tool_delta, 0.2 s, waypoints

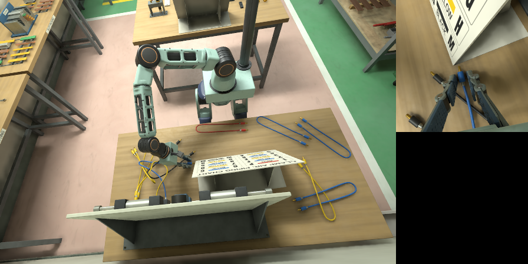R -159 942 301, 43 90 0, -1 0 -100, 26. Base. Camera 967, -10 89 45, 99 11 0

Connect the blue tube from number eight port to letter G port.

R500500500500500500474 B500500500
